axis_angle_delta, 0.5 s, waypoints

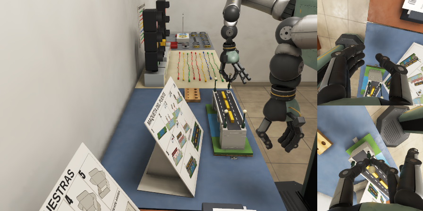R 359 -230 178, -7 5 -100, -80 59 9, 0, tips 0 -10 145, 23 91 139, 0 8 147, -23 83 143. L 391 391 203, -6 0 -100, 100 0 -6, 25, tips 0 22 145, 23 -21 147, 0 -21 147, -23 -21 147. Base. Camera 735 1024 636, -1 -90 -43, -100 3 -3

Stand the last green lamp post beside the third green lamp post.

right position: 0.1 0.1 -0.9; rotation: 0.23 0.47 0.85 0.2; gripper: 0.0; thumb: 0.0 0.5 -0.2; index: 0.0 0.1 0.0; middle: 0.0 -0.8 -0.3; ring: 0.0 -0.1 0.0
left position: 0.0 0.0 0.0; gripper: 2.6; thumb: 0.0 0.1 0.0; index: 0.0 0.0 0.1; middle: 0.0 0.0 0.0; ring: 0.0 0.0 0.0
base: -0.1 0.0 0.0
